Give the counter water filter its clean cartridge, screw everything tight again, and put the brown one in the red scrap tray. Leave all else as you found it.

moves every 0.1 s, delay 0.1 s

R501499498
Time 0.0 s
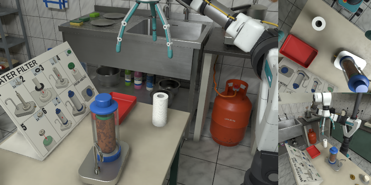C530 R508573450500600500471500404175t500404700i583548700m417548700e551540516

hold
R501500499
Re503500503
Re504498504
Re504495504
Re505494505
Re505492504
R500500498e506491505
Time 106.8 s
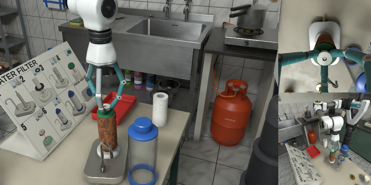C530 R476605410499600499584500445023t500482699i515509699m484509699e526522484

R502498498500468500500
R502497498500467500500
R502498498500467500500
R501498498500467500500
R501497498500467500500
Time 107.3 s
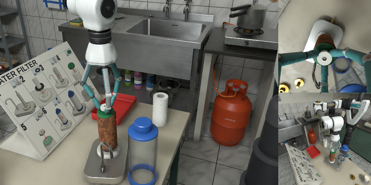C530 R476605410500600500599500486023t500482699i516508700m484509699e526522483

R501497498500467500500
R501497498500467501500
R501497498500469501500
R501497499500477501500
R501497499500487500500
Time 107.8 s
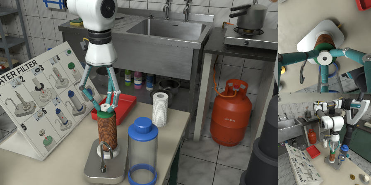C530 R476605410500600500597500525023t500482699i516508700m485509699e526522483

Rt500515495i477487490m520490492
hold
hold
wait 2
R501498498500493500500
R501497498500480500500
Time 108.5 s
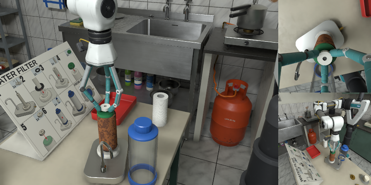C530 R476605410500600499592500540023t500482699i516508700m485509699e526523483

R501497498500467500500
R500497498500459500500t500513496i481489492m517493494
R500497498500455500500t500514496i479488491m519491493
R501497498500455500500t500515495i478487490m520491492
R501497498500454500500t500514496i477486490m521490492
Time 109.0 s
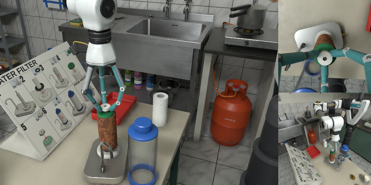C530 R476605410500600499570500572023t500483699i515509700m484509699e526523483

R501497498500454500500i478486490
R501497498500454500500
R501497498500454500500
R501497498500454500500
R501497498500454500500
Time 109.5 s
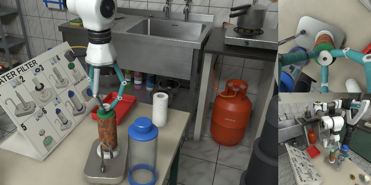C530 R476605410501600500516500599023t500483699i515510700m484509699e526523483

R501497498500455500500
R502497498500455500500
R502497498500454500500
R502498498500454500500
R502498498500454500500
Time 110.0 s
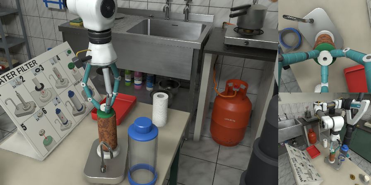C530 R476605410501600500457500590023t500483699i515510700m484509699e526523483

R502498498500454500500i478485490m522491492
R502498498500454500500
R501498498500454500500
R501498498500454500500
R501498497500454500500
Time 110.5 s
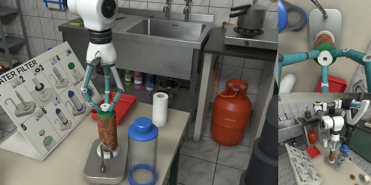C530 R476605410500600501413500549023t500483699i515510700m484510699e526523483

R501498497500454500500
R501498497500455500500
R501498497500462500500
R501498497500475500500
hold
